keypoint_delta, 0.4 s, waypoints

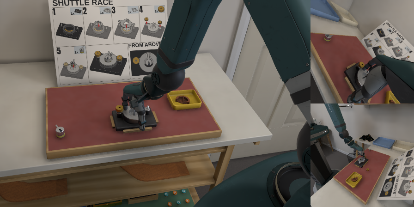R -7 609 712, 0 100 0, -55 0 84, 57, tips 15 -3 125, 14 95 126, 7 43 74. Base. Camera 689, 6 62 79, 100 -9 0

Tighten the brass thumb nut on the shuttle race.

R494500488500501504502501495t500499500i503499500m500500500 B500500500
